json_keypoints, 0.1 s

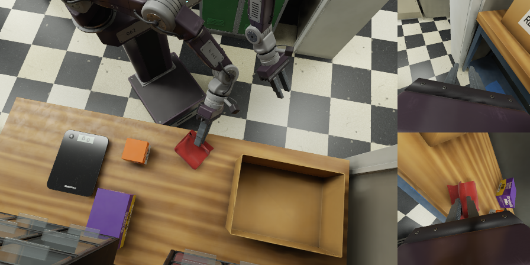R 577 -112 28, 41 -64 -65, 17 -65 74, 18. L 593 264 25, 69 14 -71, 20 -98 -1, 30. Camera 740 -224 864, -22 15 -96, 56 83 0
{"right": {"points": [527.8, -35.3, 105.7, 573.4, -100.1, 13.6, 579.8, -124.8, 42.2]}, "left": {"points": [510.2, 247.0, 109.9, 598.3, 239.7, 25.0, 588.3, 288.9, 25.2]}}

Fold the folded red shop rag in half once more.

{"right": {"points": [527.1, -32.1, 109.9, 572.3, -95.4, 16.2, 579.4, -122.8, 47.7]}, "left": {"points": [510.1, 247.3, 109.9, 598.3, 239.9, 25.1, 588.3, 289.1, 25.2]}}
